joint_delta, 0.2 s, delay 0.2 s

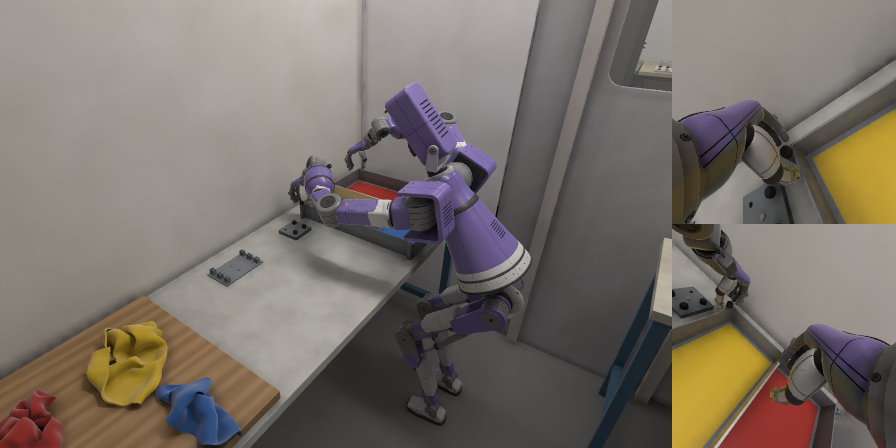R joints 148 55 -103 110 79 -66 48, 563 -180 992, 0 0 -100, 98 20 0, 39, tips 15 20 125, 21 74 126, 4 74 126, -13 75 122. L joints 111 17 -68 69 46 -76 46, 698 46 892, -1 0 -100, -100 4 1, 42, tips 15 -15 124, 21 -72 125, 4 -73 125, -13 -72 122. Torso joints 326. Base. Camera -372 1278 1760, 50 -69 -52, -82 -57 -2

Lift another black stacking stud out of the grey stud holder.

R500500500500500500500499t500500500i499500500m500500500r500499500 L494601508631527467517494t500493501i500499500m500501500r500500500 B500500500
